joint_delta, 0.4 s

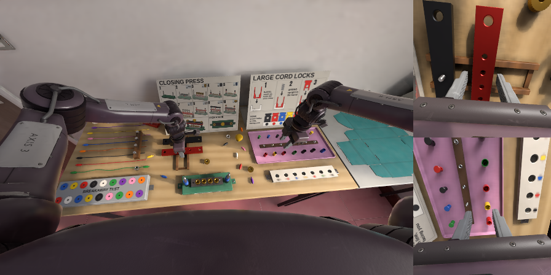R joints 100 62 -122 91 -66 4 26, 475 -385 109, 0 0 -100, -100 -5 0, 37. L joints 87 21 -122 82 -56 1 66, 491 115 23, 0 0 -100, -100 -6 0, 52. Torso joints 792. Base. Head -2 56. Camera 127 -4 691, 55 -1 -83, -3 -100 0

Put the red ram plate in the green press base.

L501500500499498501500448 B500500500 E499500
